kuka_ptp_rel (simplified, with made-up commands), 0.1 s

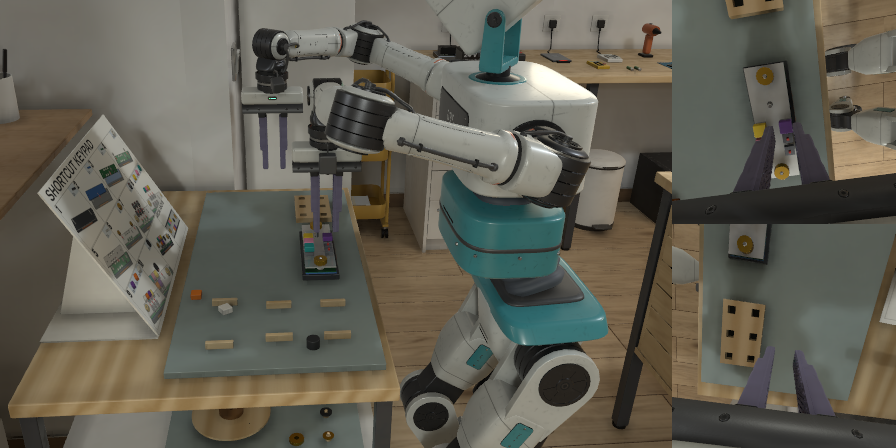R joints 108 50 -97 97 -77 96 -43, 471 -263 134, 0 0 -100, 100 0 0, 26. L joints 108 8 -99 99 -74 81 -1, 372 -35 85, 0 0 -100, -100 1 0, 26. Torso joints 329. Base. Camera 460 1183 653, -8 -90 -42, -100 8 1

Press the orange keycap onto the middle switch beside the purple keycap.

L: PTP_REL {A1 -0.44, A2 1.28, A3 -0.27, A4 -1.81, A5 -0.27, A6 0.59, A7 -2.99}
L: GRIP(25.0)
